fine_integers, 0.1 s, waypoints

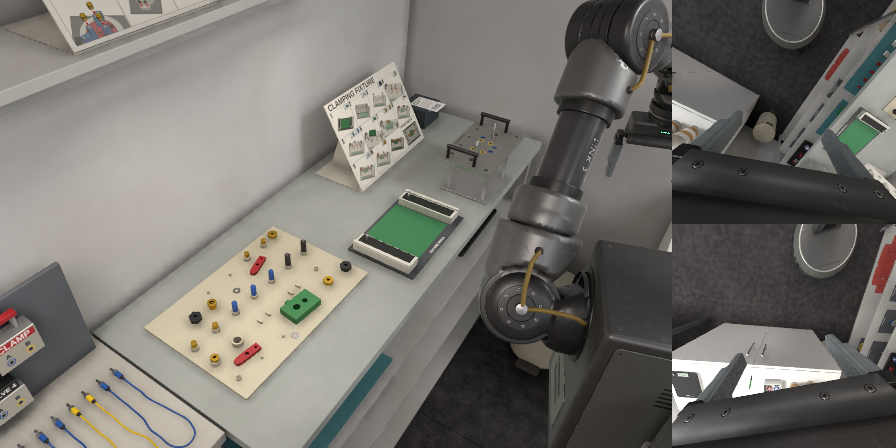R 376 -463 440, 0 0 -100, 0 100 0, 110. L 518 36 441, 0 0 -100, 0 100 0, 110. Base. Camera -509 347 1043, 74 23 -63, 29 -96 0
37640,-46325,44025,3,31369,9,11000,51845,3564,44146,-3,31367,9,11000,0,0,0

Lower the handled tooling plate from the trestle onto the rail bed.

38125,-46341,43862,2,31417,5,11000,52329,3551,43921,-3,31417,5,11000,5034,95,402
